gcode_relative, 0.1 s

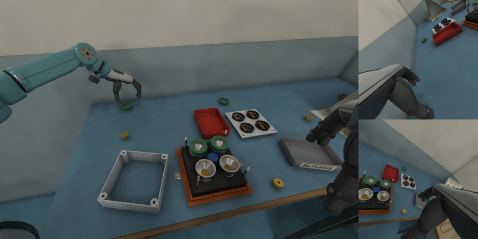R 399 -92 250, 0 0 -100, 100 0 0, 96, tips 15 -12 123, 21 106 124, 4 106 125. L 581 483 85, 0 -1 -100, -89 45 0, 74, tips 15 -2 125, 21 -91 126, 4 -91 125. Base. Camera 200 39 439, 67 35 -66, 46 -89 0

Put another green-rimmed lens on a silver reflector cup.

T2 G91 G1 X3.8 Y15.2 Z-9.0 A0.0 B0.1 C-1.2 S73.7
